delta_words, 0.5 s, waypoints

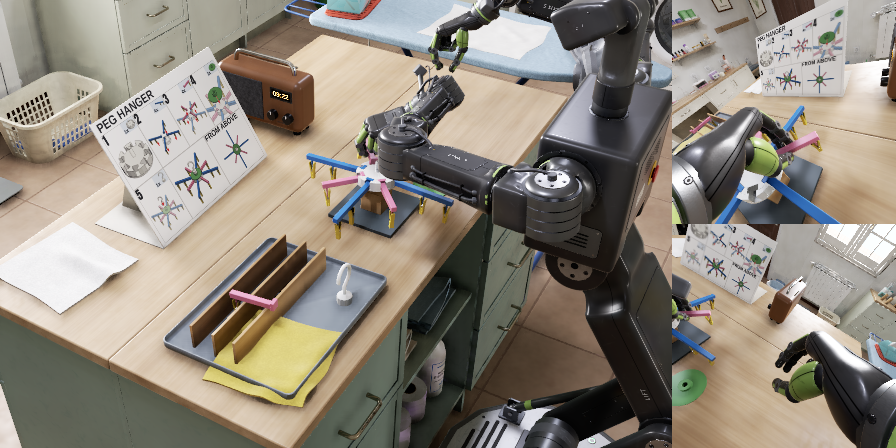R 265 941 1892, -13 97 -22, -92 -3 39, 15, tips 15 31 125, 24 62 125, 6 62 125, -10 41 66, -21 39 59. L 78 1041 1670, -29 93 21, 93 22 29, 6, tips 14 -36 124, 22 -57 126, 6 -57 124, -10 -43 56, -22 -42 51. Base. Camera 1162, 0 60 80, 100 0 0

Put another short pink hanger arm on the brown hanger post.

R right 0 tipaway 0 open 1t500500500i500500500m500500500r500500500l500500500 L left 2 down 12 tipnear 7 cw 1 tipright 8 close 6t504475489i498515494m500511494r500500500l500500500 B500500500
